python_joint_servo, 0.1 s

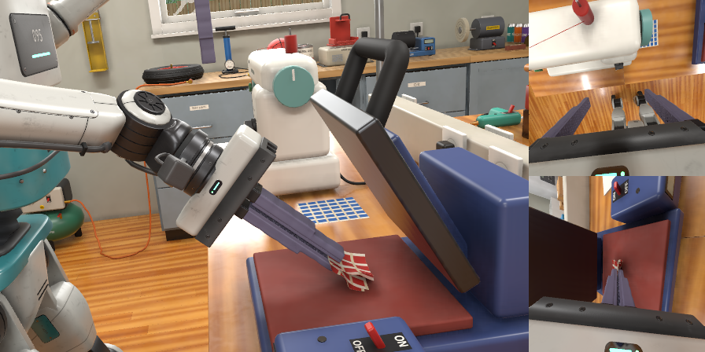R joints 104 82 -123 120 -149 47 -14, 543 -417 83, 76 -13 -64, -63 11 -77, 2. L joints 123 24 -96 89 -60 98 -114, 432 88 287, 0 0 -100, 0 -100 0, 128. Torso joints 371. Camera 433 -945 348, 8 95 -29, 99 -11 -9
right.servo_j([1.817, 1.429, -2.144, 2.091, -2.606, 0.826, -0.240])
right.gripper.move(0.002)
left.servo_j([2.146, 0.425, -1.669, 1.562, -1.047, 1.716, -1.991])
left.gripper.move(0.128)
torso.move(0.371)

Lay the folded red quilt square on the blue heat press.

right.servo_j([1.803, 1.427, -2.147, 2.088, -2.626, 0.818, -0.222])
right.gripper.move(0.017)
